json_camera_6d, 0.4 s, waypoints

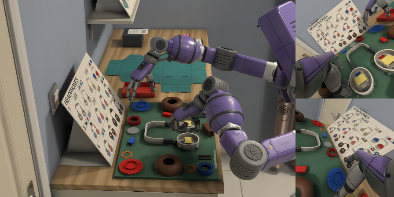R -24 -21 1918, 3 88 48, -81 30 -50, 96, tips 16 -12 123, 24 105 124, 7 106 126, -10 40 66. L 135 125 1636, 4 88 48, 99 2 -12, 21, tips 17 -22 106, 17 -72 107, 6 -43 74, -10 -40 66. Base. Camera 988, -3 -87 -48
{"right": {"position": [-0.024, -0.021, 1.918], "rotation": [0.581, 0.377, -0.721, -0.813, 0.301, -0.498], "gripper": 0.096, "thumb": [0.016, -0.012, 0.123], "index": [0.024, 0.105, 0.124], "middle": [0.007, 0.106, 0.126], "ring": [-0.010, 0.040, 0.066]}, "left": {"position": [0.135, 0.125, 1.636], "rotation": [0.115, -0.481, 0.869, 0.993, 0.021, -0.119], "gripper": 0.021, "thumb": [0.017, -0.022, 0.106], "index": [0.017, -0.072, 0.107], "middle": [0.006, -0.043, 0.074], "ring": [-0.010, -0.040, 0.066]}, "base": [0.000, 0.000, 0.000]}

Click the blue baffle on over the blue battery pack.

{"right": {"position": [-0.024, -0.021, 1.918], "rotation": [0.581, 0.377, -0.721, -0.813, 0.301, -0.497], "gripper": 0.096, "thumb": [0.015, -0.012, 0.123], "index": [0.024, 0.106, 0.124], "middle": [0.007, 0.106, 0.126], "ring": [-0.010, 0.040, 0.066]}, "left": {"position": [0.128, 0.124, 1.622], "rotation": [0.141, -0.485, 0.863, 0.990, 0.046, -0.135], "gripper": 0.021, "thumb": [0.017, -0.022, 0.106], "index": [0.017, -0.073, 0.107], "middle": [0.006, -0.044, 0.073], "ring": [-0.010, -0.040, 0.065]}, "base": [0.000, 0.000, 0.000]}
